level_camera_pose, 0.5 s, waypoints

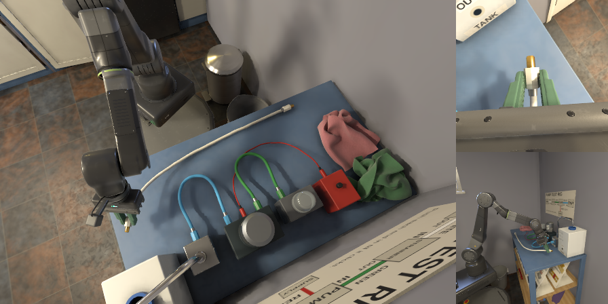R -282 714 71, -3 91 -42, -100 0 7, 20. Base. Camera 785, 0 93 37, 100 0 0
R429679268497591458400500507020 B500500500

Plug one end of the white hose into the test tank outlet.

R437679255512591460404500471000
